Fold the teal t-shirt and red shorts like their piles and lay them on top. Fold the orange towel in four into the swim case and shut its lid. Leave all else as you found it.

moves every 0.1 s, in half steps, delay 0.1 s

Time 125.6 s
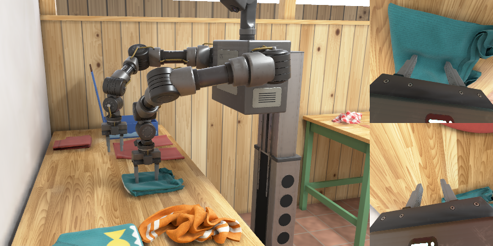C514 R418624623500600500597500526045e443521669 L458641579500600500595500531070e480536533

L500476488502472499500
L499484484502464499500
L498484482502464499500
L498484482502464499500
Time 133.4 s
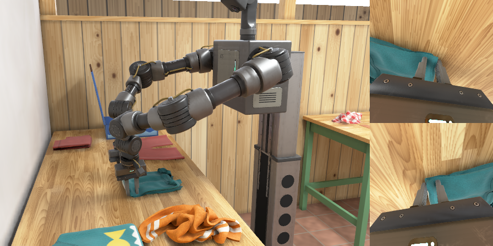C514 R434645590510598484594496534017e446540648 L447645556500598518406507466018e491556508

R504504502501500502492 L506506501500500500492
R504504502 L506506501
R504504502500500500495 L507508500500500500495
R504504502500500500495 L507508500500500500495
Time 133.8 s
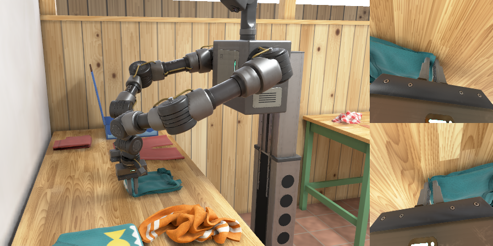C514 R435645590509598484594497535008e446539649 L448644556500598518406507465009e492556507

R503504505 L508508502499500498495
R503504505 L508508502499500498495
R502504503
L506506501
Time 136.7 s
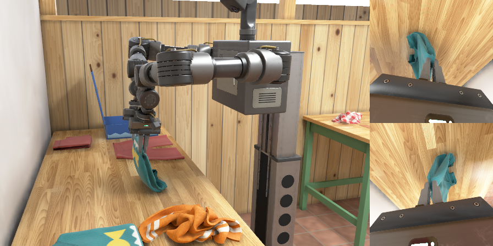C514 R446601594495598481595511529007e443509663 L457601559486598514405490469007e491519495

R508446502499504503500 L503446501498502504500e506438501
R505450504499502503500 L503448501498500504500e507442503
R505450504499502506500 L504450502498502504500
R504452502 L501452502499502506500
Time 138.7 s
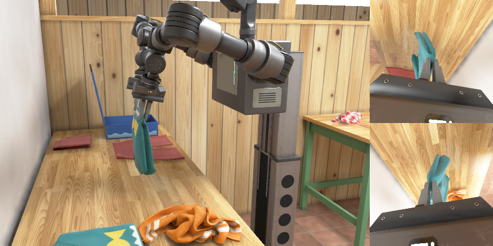C514 R448571594485596477595521525007e446487665 L458572558475596511406479471007e497490494

R496502493 L496502493 B519501545
L497502492 B524501556
R500502493 L500500493 B527502565
B529502569
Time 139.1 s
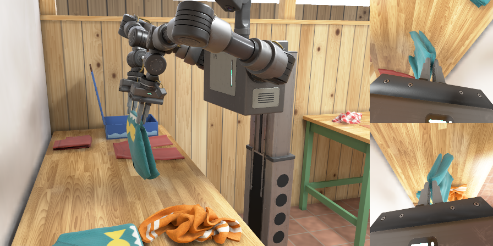C514 R443572572488596476590521538007e430487640 L458572538474596507412479458007e508490480

B531502572
B531502571
B530502570
L502500499 B527502564
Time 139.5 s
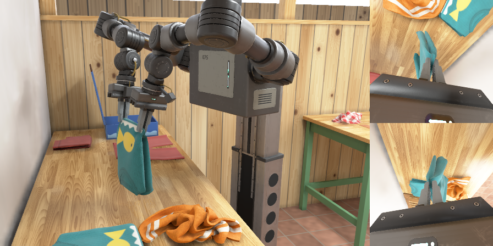C514 R442572540494596474579521557007e414487603 L464572510473596501423479440007e525490464

B524501555
B519501543
L502498506 B513501532
R500498507 L500498507 B507500518
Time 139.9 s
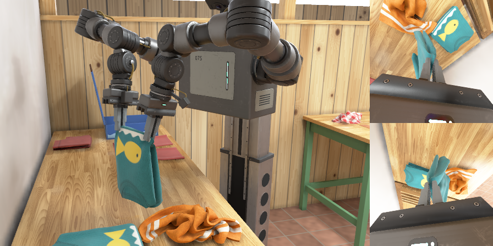C514 R446572517498596473570520569007e409487578 L472572491473596498433480428007e538490456

L500498507
R498498508 L497496507
R499498506 L498498504
hold
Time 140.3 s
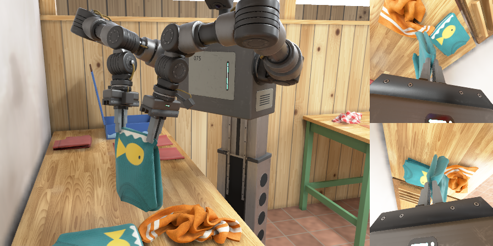C514 R446572515499596473568521570007e408487577 L473572489473596497434479427007e539490456

hold
hold
hold
hold
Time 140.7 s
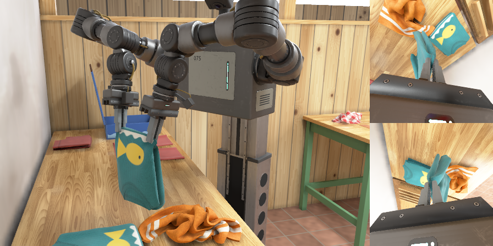C514 R446572515499596473568521570007e408487577 L473572489473596497434479427007e539490456

hold
R498500494499502503500 L497498492498502504500
R496498486496504505500 L493498483496504505500
R495498482494506506500 L492498477496506505500
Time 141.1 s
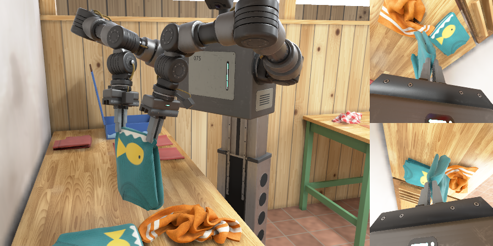C514 R446572515498596473569521570007e409487577 L473572489472596496434478428007e539490456

R494498480494508506500 L489498476496506508500
R491498479497508507500 L486498476496506508500
R490498478497508507500 L485498474496506508500
R489498476494508506500 L485498469496506508500
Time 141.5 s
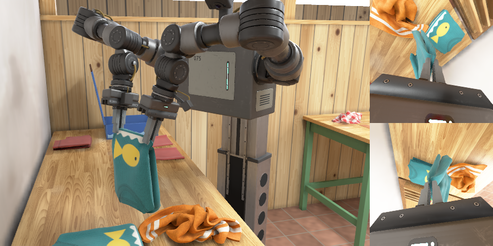C514 R444571510492595470571527565007e412486573 L470571483467594495432473432007e542492454

R489498476493508507500 L484498465494506509500
R488498474493508507500 L481498464493508507500
R487498473494508506500 L479496464493508507500
R486500471494508506500 L476496463496506508500
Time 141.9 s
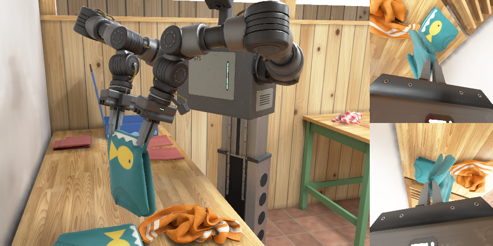C514 R442571505485593467574533559007e414487570 L466571476462592493430466437007e544494452

R485500469496508508500 L476498463496506508500
R482498469494510509500 L476498463494506509500
R482498469493510507500 L475496462493506507500e505502497
R479498468493508507500 L470496462493506507500e503502498
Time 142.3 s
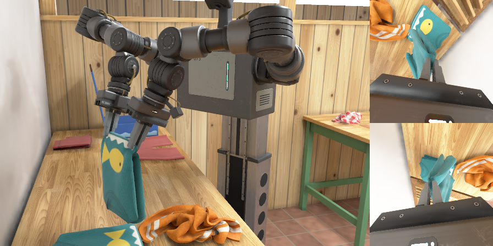C514 R439571499480591465575538554007e416487566 L462571469458590491429461441007e546496451

R477498469493508507500 L469498463492508510500e501508497
R477498469493508507500 L467500464492508510500
R476498468493508507500 L468498462494506509500
R475500469493508507500 L466500463493506507500
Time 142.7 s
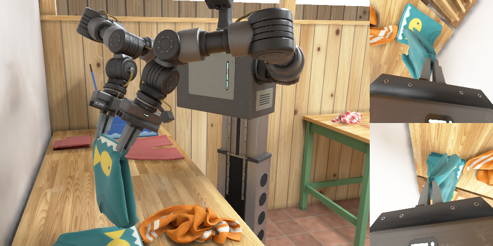C514 R434571492472588462577544547007e419488562 L455570461451587489429453448007e546498450

R474500472492510505500e511502488 L464500464493506507500
R472500473492510505500 L461500466491506508500
R472500473491508508500 L462498468492506510500
R474502474491508508500 L462500468492506510500
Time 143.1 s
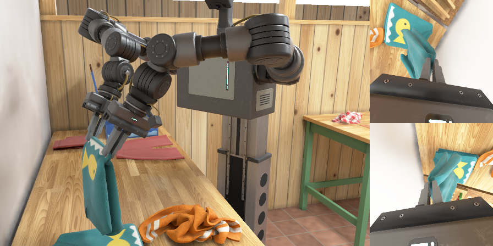C514 R428571485466585459577550539007e421490560 L447570453446583487429447453007e543501450

R472500473492508505500 L461502466491506508500
R472500473492508505500 L461502466491506508500
R472502475490508507500 L461500470493506507500
R473502477491508508500 L461500473493506507500
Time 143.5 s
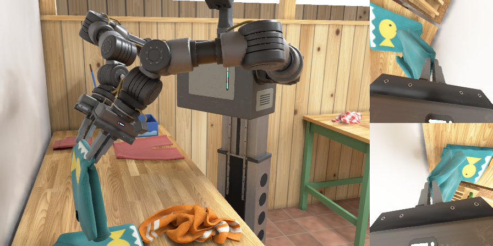C514 R423571480461581457577555533007e421492558 L440571447442580485430441459007e541503451

R471502478492508505500 L461500473491506508500e479508509
R472502480492506505500 L462502475491506508500
R471502481490506507500 L463502476491506508500
R472502483490508507500 L462502479491506508500
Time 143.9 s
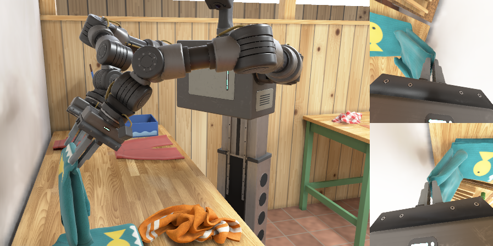C514 R417572475455577454576560525007e422494556 L431571441437576484431436466007e536506453

R473504484492508505500 L464504481493506507500
R475504488492506505500e503508493 L467504483493504507500
R476506489492506505500e502506496 L468506485491504508500
R478510493492506505500 L471510488491504508500
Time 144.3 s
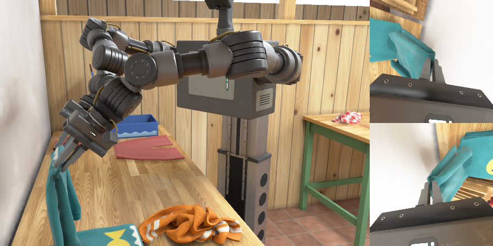C514 R411573472450572452575564518007e422497555 L424572437433572483433431472007e531509455

R481512493492506505500 L472512490492504505500
R484514494492506505500 L475512490492506505500
R485514495492506505500 L477514494493506507500
R488512496492506505500 L481514493493504507500
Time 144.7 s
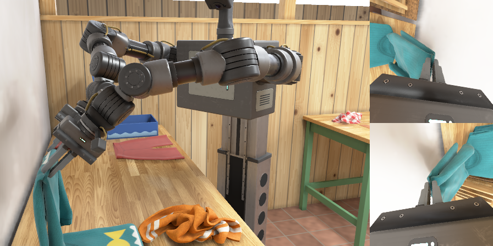C514 R407576470445567451573568511007e422500554 L418575434429568481435427478007e527513457

R491510497491506504500 L485512495492502505500
R494506499 L491506497495502503500
hold
hold
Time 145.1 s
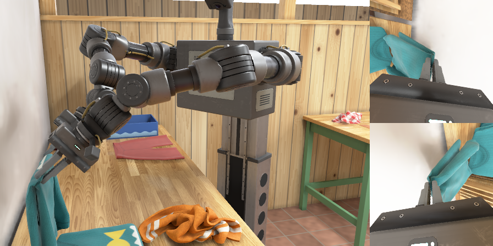C514 R405578469441563449571570504007e422503553 L414577433426565480438424483007e525517458

hold
hold
R500500500
R500500500
